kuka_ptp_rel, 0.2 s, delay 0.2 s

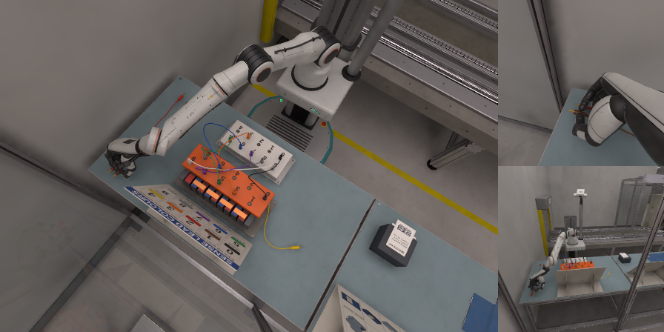R joints 22 65 47 141 -43 -51, 882 -425 45, 54 -6 -84, -10 -99 1, 0, tips 24 51 155, 26 78 157, 9 62 94, -14 59 84, -31 58 76. Torso joints 525. Base. Camera 943 160 1113, -32 -14 -94, -53 85 5

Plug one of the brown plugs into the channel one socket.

PTP_REL {A1 -0.18, A2 -2.23, A3 1.75, A4 0.04, A5 -0.09, A6 -0.49}
